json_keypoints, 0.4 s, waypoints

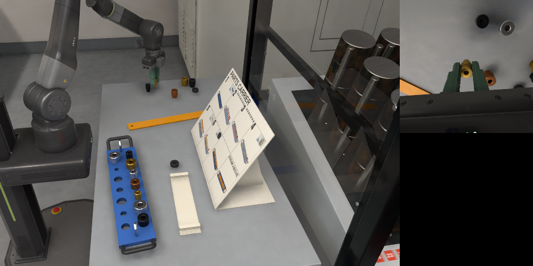R 451 268 90, 0 0 -100, 63 78 0, 19. Base. Camera 370 -1166 824, 16 80 -58, 98 -18 2
{"arm": {"points": [450.7, 268.6, 209.9, 438.5, 253.3, 90.0, 462.9, 283.3, 89.9]}, "base": [0.0, 0.0, 0.000]}

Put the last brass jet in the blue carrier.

{"arm": {"points": [422.3, 188.1, 242.6, 415.9, 180.1, 122.6, 428.6, 195.6, 122.6]}}
